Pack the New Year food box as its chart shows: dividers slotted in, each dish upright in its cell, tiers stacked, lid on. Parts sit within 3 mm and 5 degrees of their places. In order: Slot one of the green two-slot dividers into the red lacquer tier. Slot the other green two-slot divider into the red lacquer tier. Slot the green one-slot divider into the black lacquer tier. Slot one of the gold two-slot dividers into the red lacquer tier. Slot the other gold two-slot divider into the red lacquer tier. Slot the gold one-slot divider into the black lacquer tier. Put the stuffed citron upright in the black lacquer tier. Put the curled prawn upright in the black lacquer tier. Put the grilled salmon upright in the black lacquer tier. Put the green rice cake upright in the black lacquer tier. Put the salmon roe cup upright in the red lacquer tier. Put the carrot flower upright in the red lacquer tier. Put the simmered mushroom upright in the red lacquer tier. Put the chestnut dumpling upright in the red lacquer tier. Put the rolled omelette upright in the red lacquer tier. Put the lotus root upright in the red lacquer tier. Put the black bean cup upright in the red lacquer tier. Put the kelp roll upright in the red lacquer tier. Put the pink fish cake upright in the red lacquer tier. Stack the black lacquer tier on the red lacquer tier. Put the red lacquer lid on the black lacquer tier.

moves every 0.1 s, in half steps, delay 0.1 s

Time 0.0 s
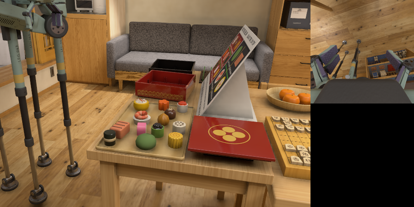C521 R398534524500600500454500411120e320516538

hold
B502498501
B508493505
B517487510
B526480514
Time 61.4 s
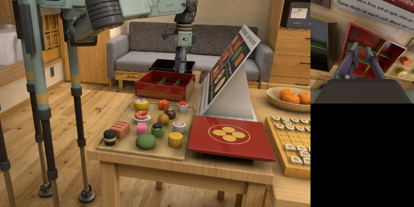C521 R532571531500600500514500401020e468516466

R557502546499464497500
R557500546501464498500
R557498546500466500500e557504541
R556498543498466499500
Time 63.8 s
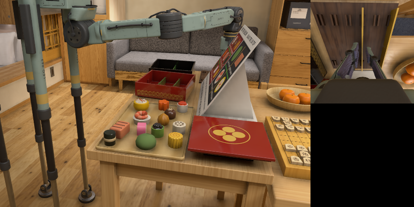C521 R587584574501600500598499480020e515530520

R500514500
hold
hold
hold
hold
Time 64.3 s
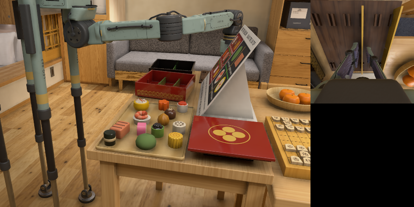C521 R587586574501600500598499480020e515531520

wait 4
R500500500500500500480
hold
hold
hold
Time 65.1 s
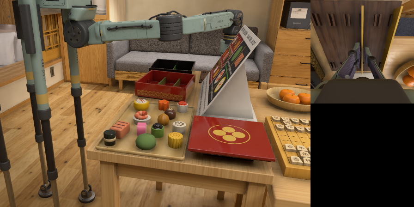C521 R587586574501600500598499480004e515531520

hold
hold
hold
hold
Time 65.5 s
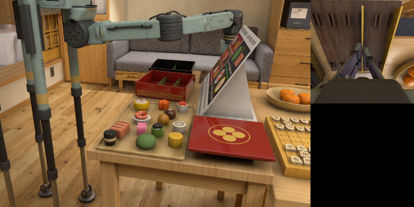C521 R587586574501600500598499480003e515531520

hold
hold
R500476500
R500450500e497470505
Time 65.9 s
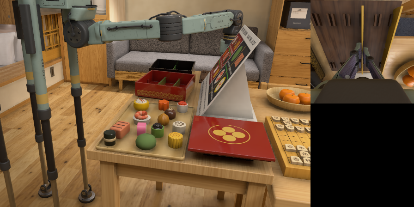C521 R587583574501600500598499480003e515530520

R499426497
R492416493498502499500
R475442483500516500500
R459474475500530500500
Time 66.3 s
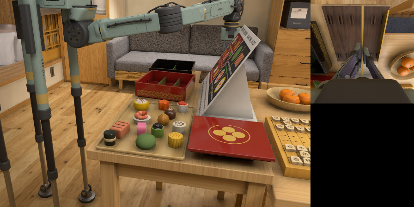C521 R585569573502600500597498475003e513523518

R451496469501536503500e476488439
R446502465501536503500
R443502466501538503500
R443502466501538503500
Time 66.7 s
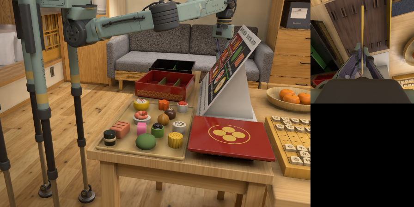C521 R574569566502600500587498450003e507521505

R444500464499538502500e467488446
R444498464499536502500
R445500467501536503500
R447500468502538501500
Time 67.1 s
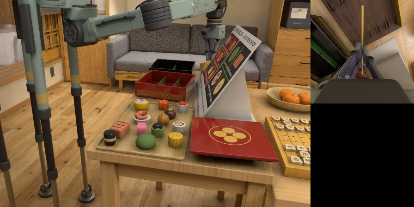C521 R560569558501600500567499426003e500519493

R447502468501538503500e461488456
R448500466499536502500
R446502465499536502500
R446502465502536501500
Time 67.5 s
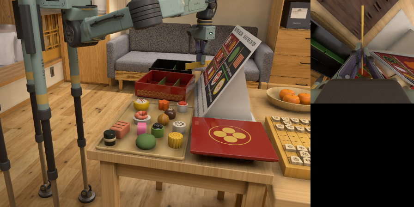C521 R550569551501600499548499412003e491516483

R446502465502538501500
R448500466501536503500e453486465
R447498468499536502500
R445498467500536500500
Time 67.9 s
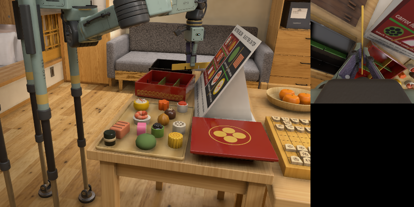C521 R539569544501600499522499402003e481514475

R444498464502536501500
R445500463501536503500
R447500464501538503500e442484472
R450498467499538502500
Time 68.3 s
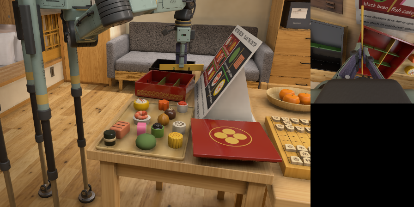C521 R527569536501600500494500400003e468512468

R448500466499536502500
R450504467500534500500
R465514477500524500500
R483522490501512503500
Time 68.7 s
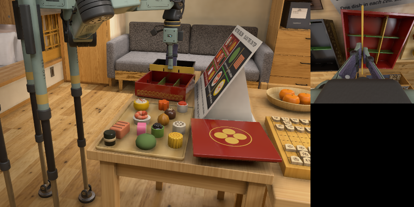C521 R517570530501600499471500404003e456511463

R495518497
R500506500500500500500
hold
hold
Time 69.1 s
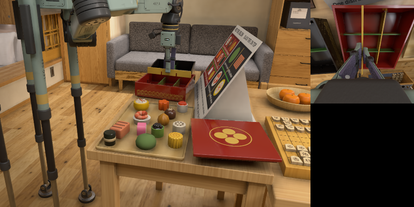C521 R516572530500600500469500405003e456512462

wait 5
R501502498
R499504497
hold
R500502500
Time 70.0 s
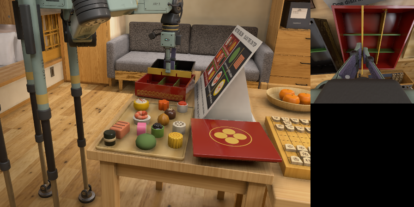C521 R516572530500600500469500405003e456512462

R502508501500498500500
R502516501
R502518501
R502516501
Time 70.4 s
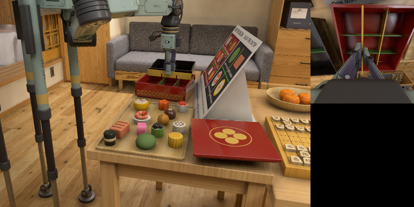C521 R516575530500600500470500405003e457513462

R500516500
R501516498e498502499
R501510498
hold
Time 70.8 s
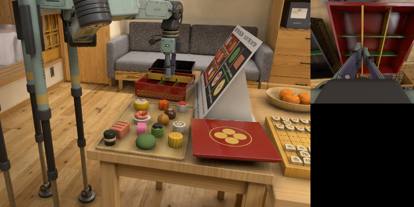C521 R516578530500600500470500405003e457514462

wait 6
R500502500
R500504500501502498500
R500508500
R500512500
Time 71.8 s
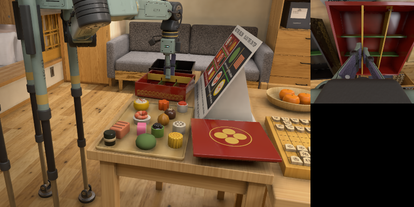C521 R516579530501600500469500405003e456515462

R500514500
R500514500
R500512500
R500512500
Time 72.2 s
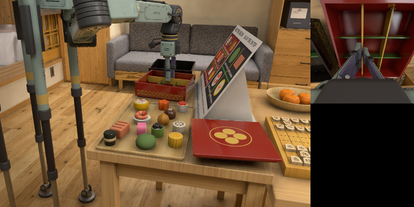C521 R516582530501600500469500405003e457516461

R498512499
R498512499
R500512500
R500512500
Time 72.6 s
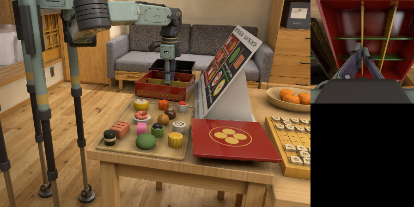C521 R516584530501600500469500405003e457517461

hold
R500502500
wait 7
R500502500500500500514
hold
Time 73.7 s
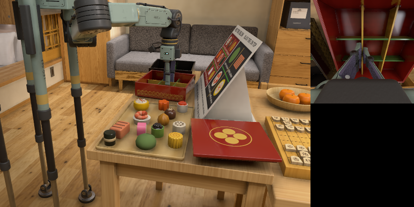C521 R516585530501600500469500405003e457518461

hold
hold
hold
hold
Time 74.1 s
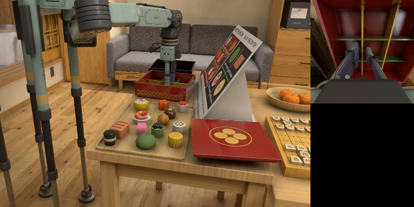C521 R516585530501600500469500405020e457518461

hold
hold
R500478500
R500454500e495474504
R505438508500496500500
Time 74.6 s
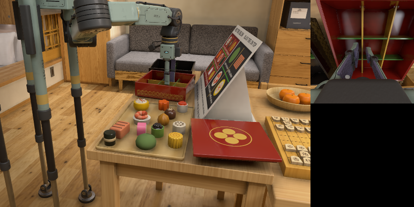C521 R516581530501600500469500405020e457515461

R513438522500492500500
R523460544500482500500
R532480563499470502500e569488537
R538494576499464502500
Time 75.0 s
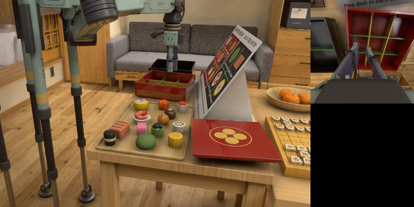C521 R521571538500600500482500402020e465511466

R542498581500464500500
R544498582501464498500e582502554
R545498581500464500500
R543500580500466500500
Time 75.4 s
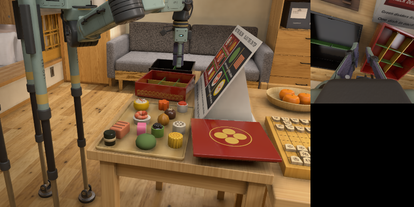C521 R530571556500600500509500400020e484512478

R542502581501464498500e567508563
R541502580501464498500
R542500578501464498500
R544500578501464498500e554508570
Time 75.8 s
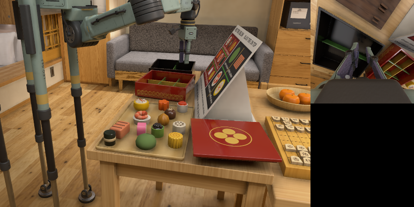C521 R539571573500600500535500406020e498514493

R547502573500464500500
R550502553500464500500
R555502528501466498500
R561500504501466498500
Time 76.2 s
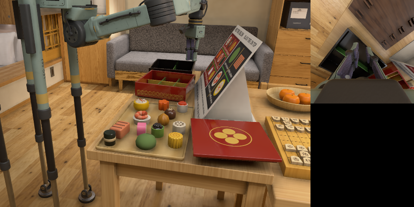C521 R550571584499600500559500419020e507517506

R564498490501466498500e511508521
R567498482501464498500
R565498481501464498500
R565500481501464498500
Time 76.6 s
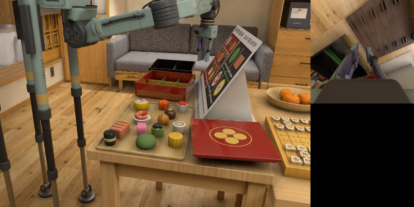C521 R564571582499600500578501438020e510520511

R567502482499466497500e512508526
R567500486499466497500
R567500486499464497500
R566502483500464500500
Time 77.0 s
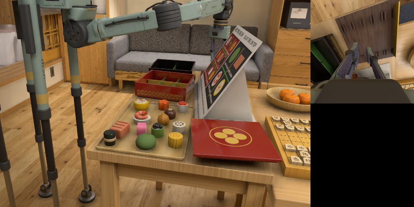C521 R579571578499600500592500460020e513522518

R566504479500466500500
R570510472499474497500e513506545
R571518463499484497500
R570526453499492497500
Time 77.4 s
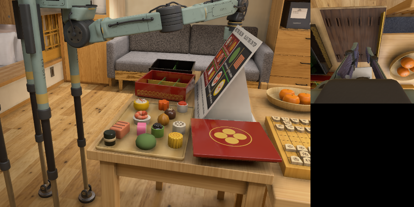C521 R593573572499600500598501479020e516524528

R564536452499498497504
R543536467499500497500
R524534484
R509528493499500497496
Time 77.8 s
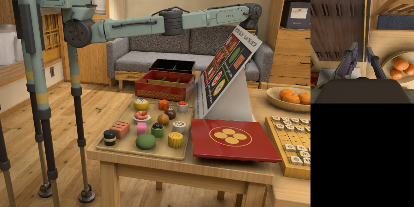C521 R603580565499600500598501481024e518529538

R502526497
R500524500
R500524500
R500514500
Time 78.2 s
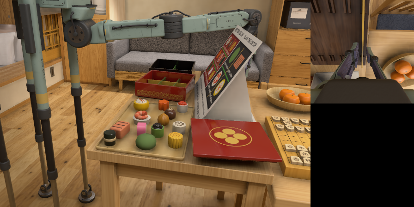C521 R603586565500600500598500481021e518532535

hold
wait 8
R500500500500502500500
R500500500500502500479
R500500500500502500500
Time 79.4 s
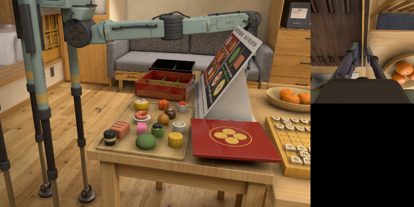C521 R603586565500600500598500480021e518532535

hold
hold
hold
hold
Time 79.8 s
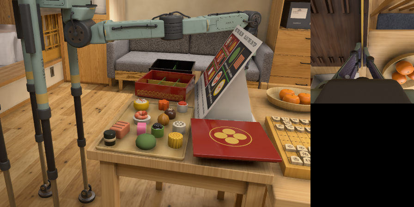C521 R603586565500600500598500479004e518532535

hold
hold
hold
hold
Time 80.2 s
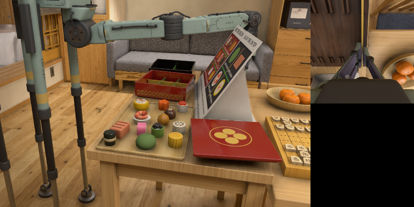C521 R603586565500600500598500479003e518533535

R500478500
R495454504
R475438518e492462481
R454436531
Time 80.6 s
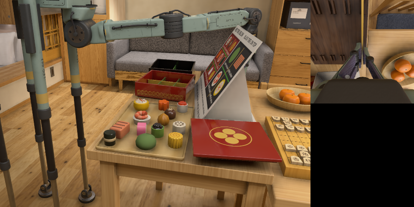C521 R601578567500600500598500479003e517528534

R437446535499506502500
R428458534501512503500
R425478528501522503500e482480440
R423492519502532501500
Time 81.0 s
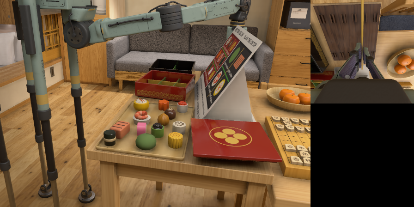C521 R588570573501600499596499473003e514522521

R423496517502536501500
R423498517501538503500e482490456
R431498514501538503500
R436500510501538503500
